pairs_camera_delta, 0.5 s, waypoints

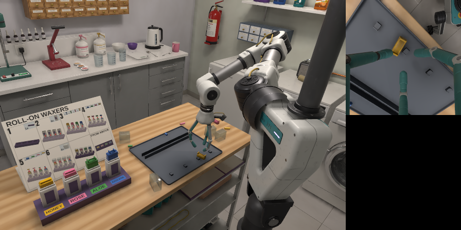R 138 151 1224, -6 87 50, -58 38 -73, 44, tips 0 -28 199, 25 14 199, -25 14 199. Base. Camera 811, 6 -87 -49

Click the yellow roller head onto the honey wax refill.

position x=+8 y=+15 z=+14 rotation rx=+0.0 ry=+0.5 rz=+0.4 grip=+1 thumb thumb_x=+0 thumb_y=+0 thumb_z=+0 index index_x=+0 index_y=+0 index_z=+0 middle middle_x=+0 middle_y=+0 middle_z=+0 | base forward=+0 left=+0 turn_left=+0.0
